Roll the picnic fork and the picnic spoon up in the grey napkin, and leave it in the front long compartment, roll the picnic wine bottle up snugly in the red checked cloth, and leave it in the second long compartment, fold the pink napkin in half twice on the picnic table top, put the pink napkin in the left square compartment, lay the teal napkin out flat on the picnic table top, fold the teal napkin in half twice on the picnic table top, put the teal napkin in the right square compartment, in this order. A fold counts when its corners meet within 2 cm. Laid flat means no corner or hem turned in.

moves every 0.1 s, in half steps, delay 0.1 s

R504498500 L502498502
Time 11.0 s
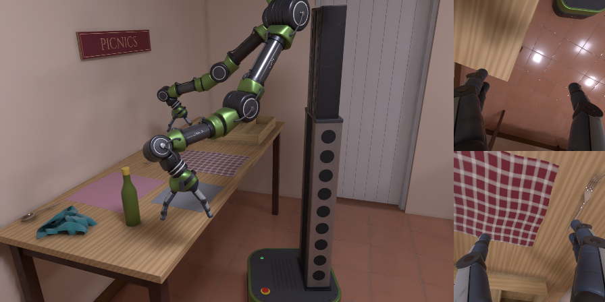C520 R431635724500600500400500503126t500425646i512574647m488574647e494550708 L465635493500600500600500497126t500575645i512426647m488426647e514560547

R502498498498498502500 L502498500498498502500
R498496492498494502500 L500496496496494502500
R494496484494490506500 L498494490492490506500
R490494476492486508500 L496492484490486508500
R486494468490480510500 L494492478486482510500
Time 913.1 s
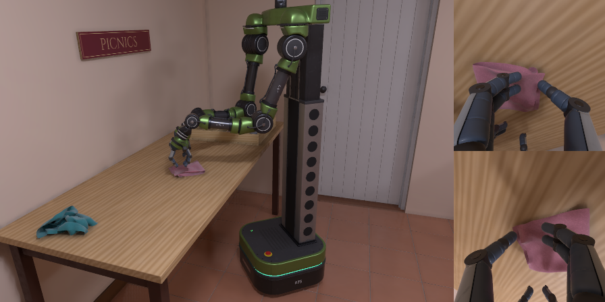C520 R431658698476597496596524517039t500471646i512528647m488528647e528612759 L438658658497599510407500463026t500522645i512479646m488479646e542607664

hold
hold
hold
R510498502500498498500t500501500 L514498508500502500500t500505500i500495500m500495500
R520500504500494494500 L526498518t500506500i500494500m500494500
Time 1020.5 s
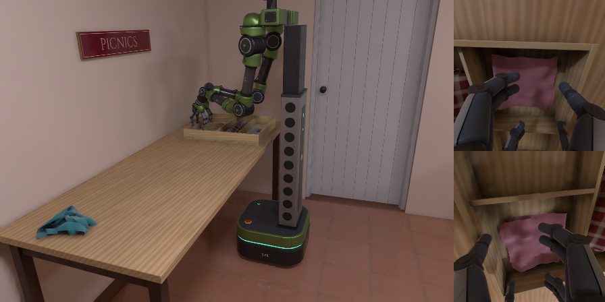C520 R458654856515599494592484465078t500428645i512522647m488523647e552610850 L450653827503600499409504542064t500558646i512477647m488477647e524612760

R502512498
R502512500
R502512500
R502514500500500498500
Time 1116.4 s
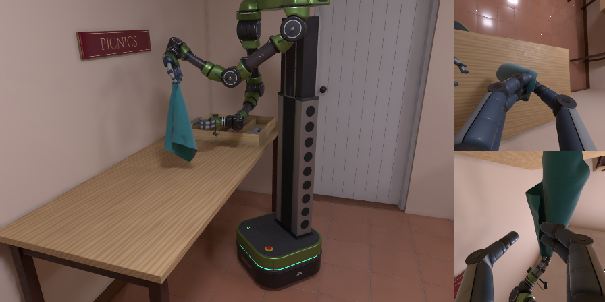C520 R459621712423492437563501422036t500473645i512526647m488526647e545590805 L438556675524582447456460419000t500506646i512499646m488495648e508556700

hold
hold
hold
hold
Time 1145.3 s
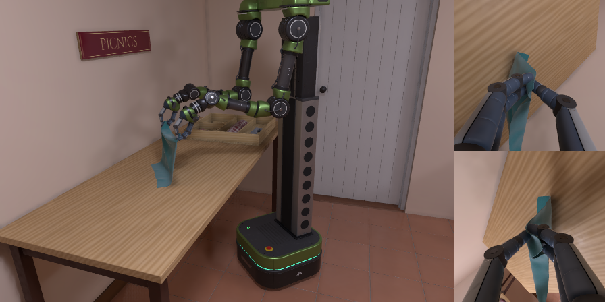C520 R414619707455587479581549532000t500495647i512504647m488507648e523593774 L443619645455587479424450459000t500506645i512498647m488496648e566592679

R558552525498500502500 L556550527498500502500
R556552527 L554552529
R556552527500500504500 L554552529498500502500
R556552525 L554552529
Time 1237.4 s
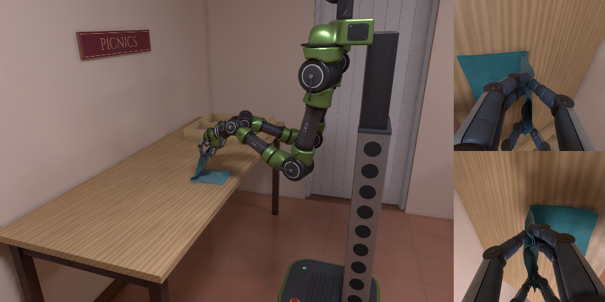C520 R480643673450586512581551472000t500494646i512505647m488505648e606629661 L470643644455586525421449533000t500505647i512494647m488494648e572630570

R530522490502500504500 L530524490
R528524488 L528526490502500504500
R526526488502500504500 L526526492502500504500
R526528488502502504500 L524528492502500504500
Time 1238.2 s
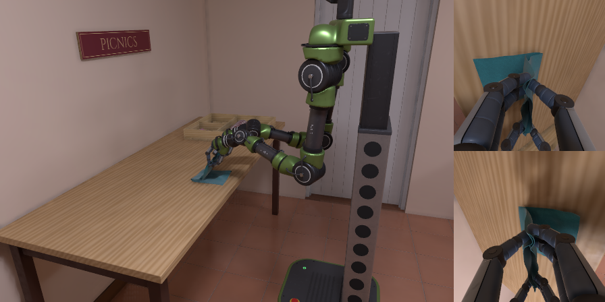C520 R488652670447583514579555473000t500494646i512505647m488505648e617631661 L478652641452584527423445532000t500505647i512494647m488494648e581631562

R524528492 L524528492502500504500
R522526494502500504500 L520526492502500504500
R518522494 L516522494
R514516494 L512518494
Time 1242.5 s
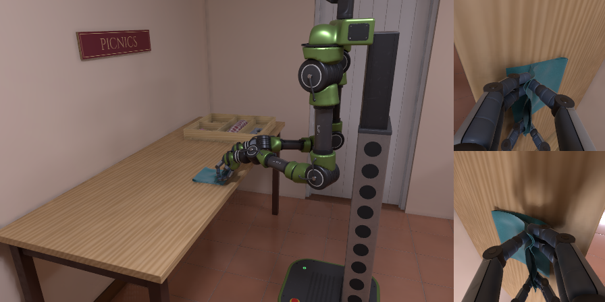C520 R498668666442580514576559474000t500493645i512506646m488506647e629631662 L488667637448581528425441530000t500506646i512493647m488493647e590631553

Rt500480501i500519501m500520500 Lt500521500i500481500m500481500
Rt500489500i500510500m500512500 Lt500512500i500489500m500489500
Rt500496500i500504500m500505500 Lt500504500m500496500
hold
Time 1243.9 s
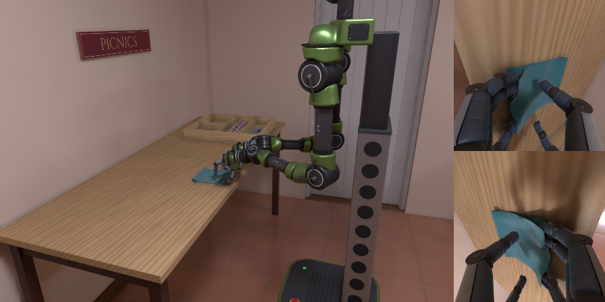C520 R498667666442580514576559474033t500474645i512525646m488525647e630631662 L488667637447581527425441531033t500526645i512475646m488475646e590631553

R512498496 L512494496
R514498494 L514494494
R516496494502498500500 L518494492
R520496494 L520494492
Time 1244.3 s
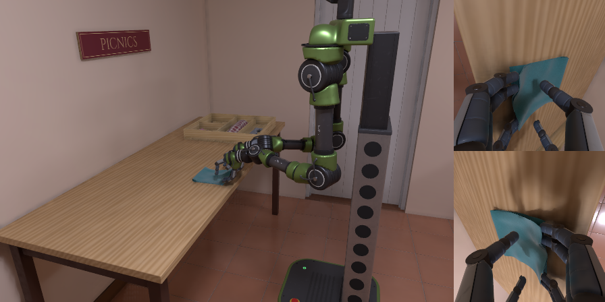C520 R500667665442580514576559474033t500474645i512525646m488525647e632631662 L490666636447581527425441531033t500526645i512475646m488475646e591631551

R522496492 L524496492
R526498490500500500500 L526496490
R526498490 L528498490
R526498490 L528498490
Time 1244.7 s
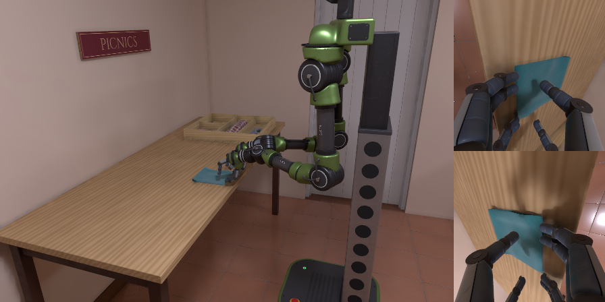C520 R504667664442580514576559475033t500474645i512525646m488525647e635631663 L494666634447581527425441531033t500526645i512475646m488475646e593630548

R522496492 L522496492498500500500
R518492492498500498500 L516492494498500498500
R512482494498500494500 L510482496498500496500
R508470496498500492500 L508472498498500492500
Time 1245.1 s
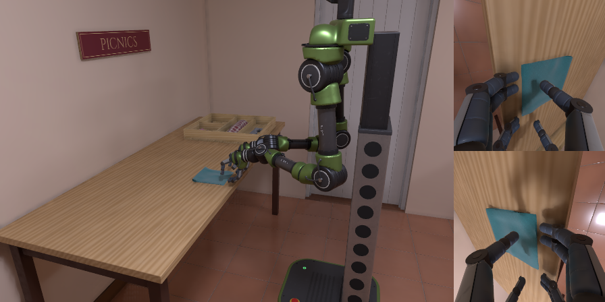C520 R507666662443581514577558474033t500474645i512525646m488525647e637630663 L497665633448581527425442531033t500526645i512475646m488475646e594630546

R504462498498500492500 L504462498496500492500
R502456498496500492500 L502456498496500490500
R498454500496500488500 L498454500496500490500
R494454502496500486500 L492454504496500486500
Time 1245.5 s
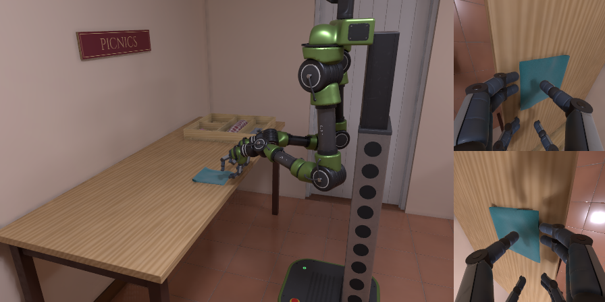C520 R507659662448584512580554473033t500474645i512525646m488525647e635631663 L497658633452584525422446532033t500526645i512475646m488475646e593630548

R484454504494500484500 L484456506494500484500
R476454508494500482500 L478454508494500482500
R468456512492500480500 L470454512492500480500
R464460512494500480500 L464458514492500480500
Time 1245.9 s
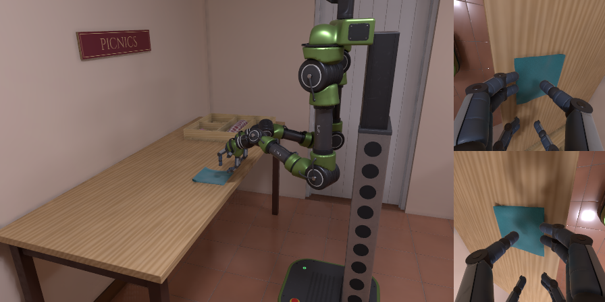C520 R504652663456589509585545471033t500474645i512525646m488525647e626631661 L494651634461589522417456534033t500526645i512475646m488475646e587631555

R462468514494500480500 L460468516492500480500
R460478514494500482500 L460478516494500482500
R460486514494500482500 L462486514494500482500
R462492514494500482500 L462492514494500482500
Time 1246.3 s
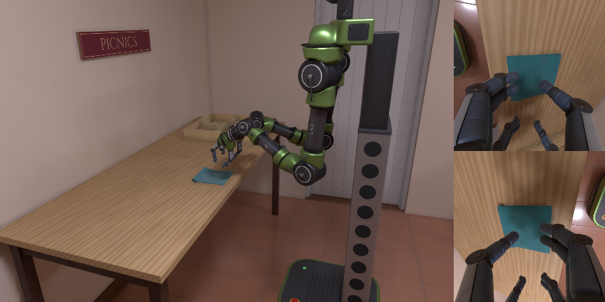C520 R497648666466594506589534470033t500474645i512525646m488525647e613630661 L487647637471594518413467536033t500526645i512475646m488475646e578631565

R462496514494500482500 L462496514494500482500
R460498516494500484500 L460500516494500484500
R460500514494500484500 L460502514494500484500
R462502514494500486500 L460502514494500486500
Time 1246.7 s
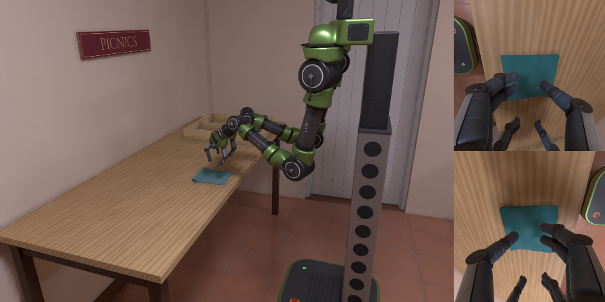C520 R490648668476597502592524469033t500474645i512525646m488525647e601628661 L481647639481597514410477537033t500526645i512475646m488475646e568629573

R466502512494500488500 L466500512496500488500
R472502510496500490500 L470500510496500490500
R478502506496500492500 L478502508498500492500
R484502504498500494500 L482502504498500494500
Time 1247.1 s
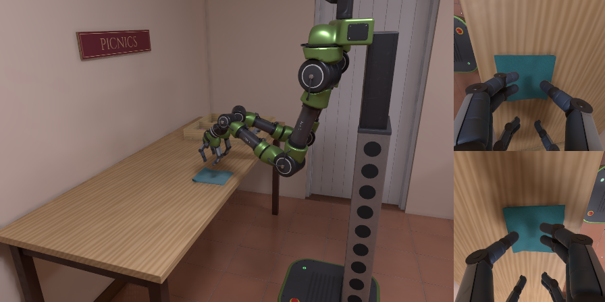C520 R485649670483598499593516468033t500474645i512525646m488525647e593625662 L475648641487598512409484537033t500526645i512475646m488475646e561627577

hold
L496500500
hold
R502498500 L502498500500500500500
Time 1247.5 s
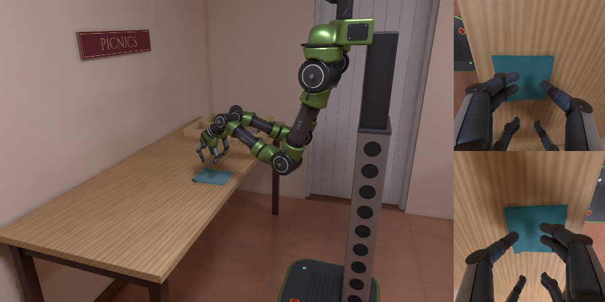C520 R484649671484599499594515468033t500474645i512525646m488525647e591625663 L474648642489599511408486537033t500526645i512475646m488475646e560626578

hold
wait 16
R500506502500500498500t500491500i500509500m500509500 L500506500500500498500t500509500i500491500m500491500
R498514502498500496500t500486500i500514500m500514500 L498514502498500496500t500514500i500486500m500486500
R496526504498500494500i500513500m500513500 L494526502498500494500t500513500
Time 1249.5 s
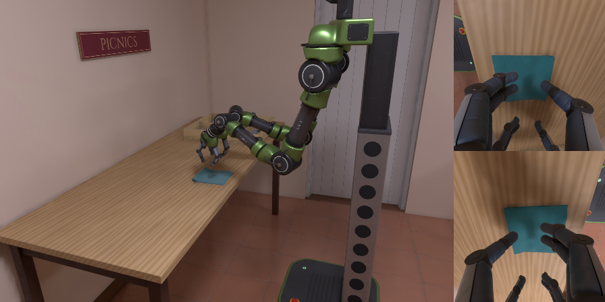C520 R484650671485599498594514468046t500468645i512531646m488531647e591625663 L474649642490599511408487537046t500532645i512469646m488469646e559626579

R494534504498500492500 L492532504498500492500
R494542506498500490500 L492538504498500492500
R494542504496500490500 L492540504498500490500
R496542504496500492500 L494542504496500490500
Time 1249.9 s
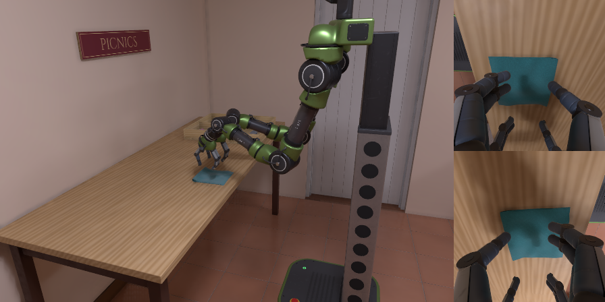C520 R483657672490599497594508468061t500460645i512538646m488538647e589624663 L472655643495599509408492537061t500540645i512462646m488462646e557625580

R496540502496500492500 L494542506496500490500
R496542502496500492500 L496542504498500492500
R496542502498500492500 L496544502498500492500
R498542502498500494500 L496542500
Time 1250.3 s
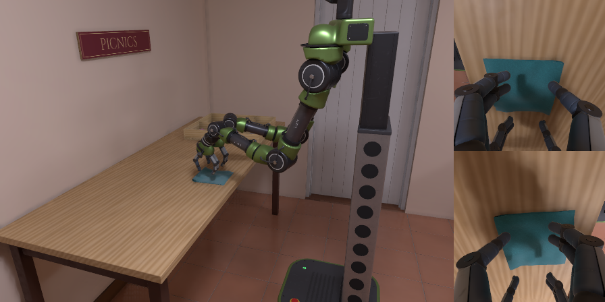C520 R482664672495600495595503468061t500460645i512538646m488538647e587623664 L471663643501600507407498538061t500540645i512461646m488462646e555624581

R498540502 L496540500498500496500
R500534502 L498534500
R500526500500500498500 L500528500
R500514500 L500518500
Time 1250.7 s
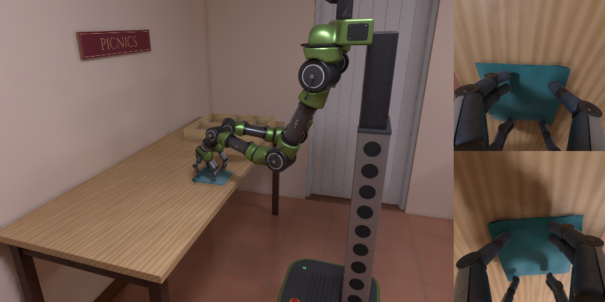C520 R481670672497600494595501468061t500460645i512538646m488538647e586622664 L470669644502600507407500538061t500540645i512461646m488462646e554623582

hold
L502502500
hold
hold
hold
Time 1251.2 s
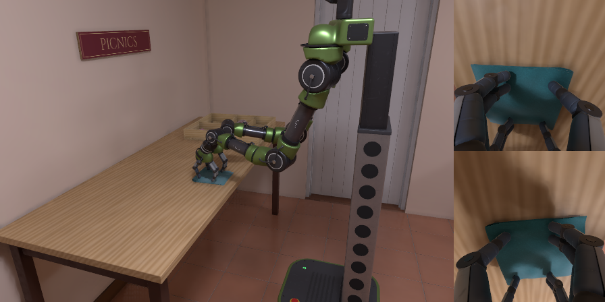C520 R481671672498600494595500468061t500460645i512538646m488538647e585622664 L471670644502600507407500538061t500540645i512461646m488462646e554624581

hold
R502502498 L502500500
L502502500
R502504498 L502504500
R502504500
hold
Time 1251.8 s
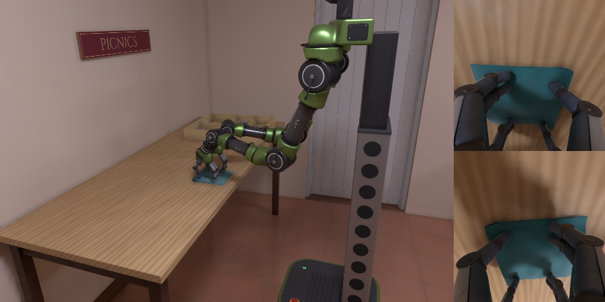C520 R481672672498600494595500468061t500460645i512538646m488538647e585622664 L471671644502600507407500538061t500540645i512461646m488462646e554624581

hold
hold
L502500498
R502500500 L502502500
R502502498
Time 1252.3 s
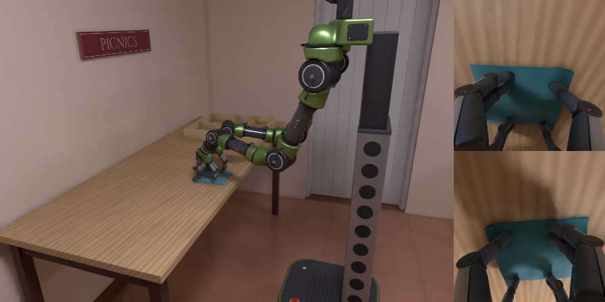C520 R481672672498600494595500468061t500460645i512538646m488538647e585622664 L471671644502600507407500538061t500540645i512461646m488462646e554624581

R502504498 L502504500
L502504500
R502504500i500501501 L502504500
L500504500
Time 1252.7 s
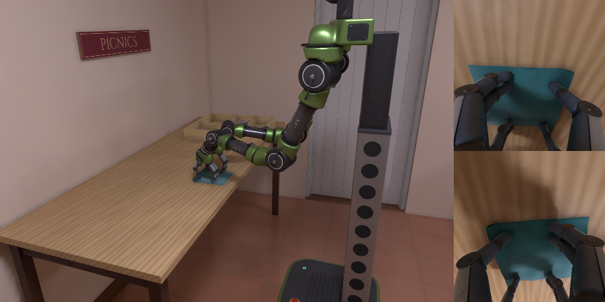C520 R481672672498600494595500468061t500460645i512539646m488538647e585622664 L471672644502600507407500538061t500540645i512461646m488462646e555624581

L500504500
hold
L502504500i500500501
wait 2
R504502498 L504502498
R506504498 L506502498i500500501
R512504496 L510504496
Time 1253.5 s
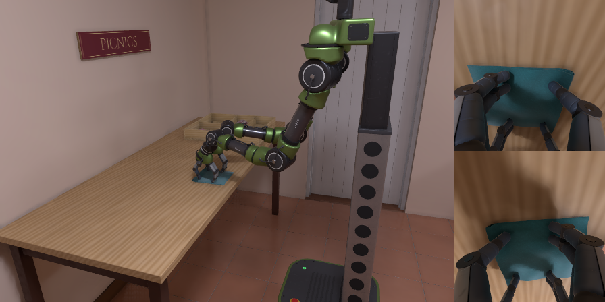C520 R481672672498600494595500468061t500460645i512539646m488538647e585622664 L471672644503600506407500538061t500540645i512461646m488462646e554623582

R516504494 L516502494
R522504492i500502501 L520502492
R524502492i500504501 L526504490i500497501
R528502490i500505501 L528504490i500496501
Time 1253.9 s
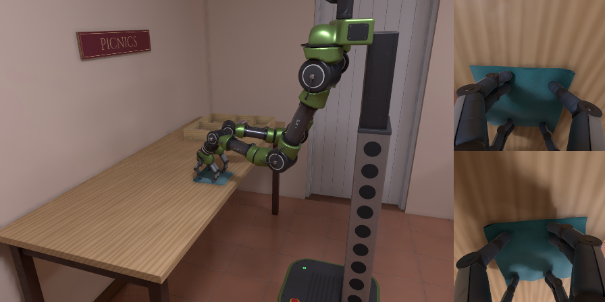C520 R483672671498600494595500468060t500460645i512536646m488538647e588623664 L472672643502600506407500538060t500540645i512463646m488462646e556624580

R530504490 L532504490
R532504490i500505501 L532504488i500495501
R534504490i500506501 L534504488i500495501
R534504488 L534504488i500494501
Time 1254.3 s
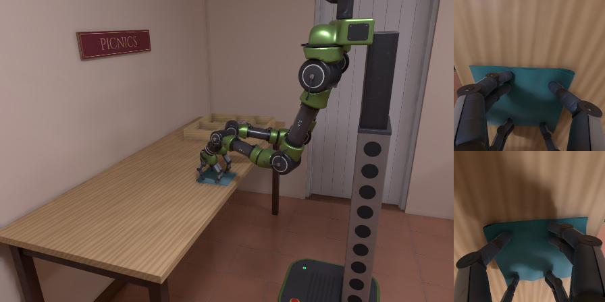C520 R487672670498600494595500468061t500460645i512537647m488538647e592625663 L477672641502600506407500538060t500540645i512463647m488462646e560626578

R534504488 L534504488
R532504488 L534504488
R532504488i500505500 L534504488i500494500
R532504488 L534504488
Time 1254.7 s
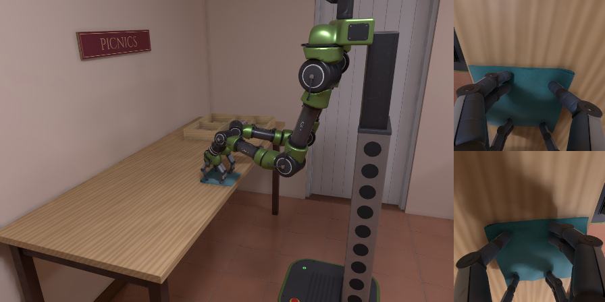C520 R492672668498600494595500468061t500460645i512539647m488538647e597627662 L482672640502600506407500538061t500540645i512461647m488462646e564628575

R534504488i500505500 L532504488
R534502488 L532504488
R532502488 L532502490
R528504490 L530502490
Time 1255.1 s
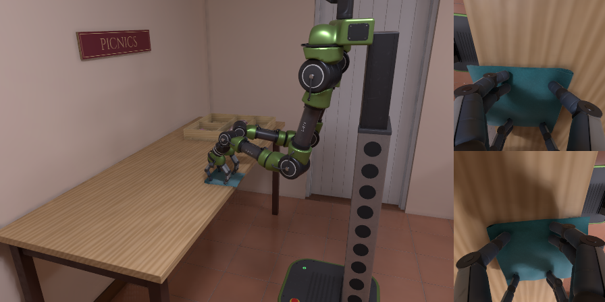C520 R497672666498600494595500468062t500460645i512540646m488538647e602628662 L487672638502600506407500538062t500540645i512459646m488462646e568629573

R526504492i500503501 L526504490i500498501
R522504492 L522504492
R518502494i500502501 L518504494i500499501
hold
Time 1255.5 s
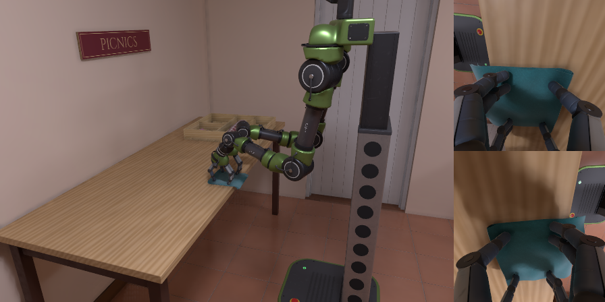C520 R501672665498600494595500468062t500460645i512540647m488538647e605629662 L490672636502600506407500538062t500540645i512460647m488462646e570629571

L508504496
R504504498
R504504498
hold
Ri500502501
R504502498 L504502498
R504496496500500504500 L504494498
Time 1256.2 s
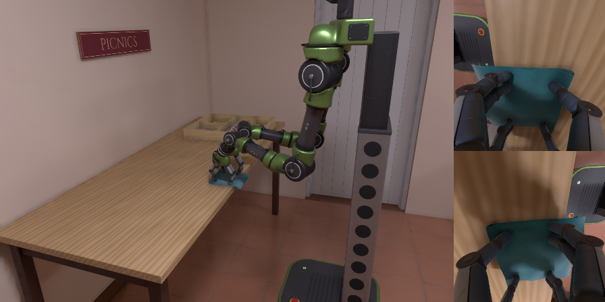C520 R502672665498600494595500468061t500460645i512539647m488538647e605629662 L491672636503600506407500538061t500540645i512461647m488462646e571630570

R504486496500502506500 L506486498502500504500
R506472494502502508500 L506472496504498506500
R508458494502500512500 L508458494504498510500i500500499
R512452492504500514500i500499499 L510452494506500512500i500502499
